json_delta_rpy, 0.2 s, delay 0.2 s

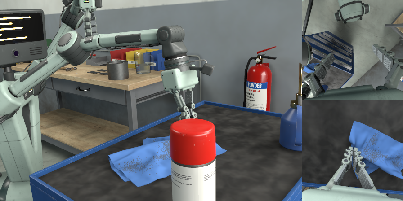R 693 -458 37, 15 -17 -97, -73 -68 1, 2. L 406 -36 245, 0 0 -100, 0 100 0, 116. Camera 576 -1196 331, 3 96 -27, 100 -4 -6

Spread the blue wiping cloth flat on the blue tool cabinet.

{"right": {"position": {"x": 18.0, "y": 5.3, "z": -1.4}, "rotation": {"roll": -0.2, "pitch": -0.8, "yaw": -4.7}, "grip": 0.04}}
